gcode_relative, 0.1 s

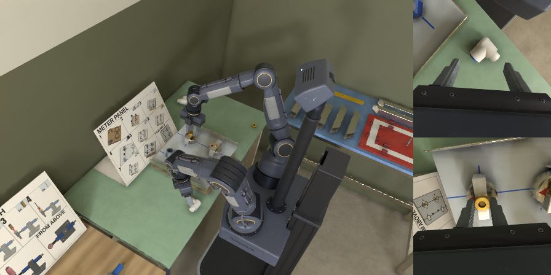R 475 -99 110, 0 0 -100, -100 4 0, 27. L 304 207 84, -20 -16 -97, -64 77 0, 78. Base. Camera -79 997 1296, 28 -65 -70, -87 -48 10

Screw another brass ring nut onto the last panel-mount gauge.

T1 G91 G1 X0.0 Y0.0 Z0.0 A-0.2 B0.0 C-11.8 S0.0
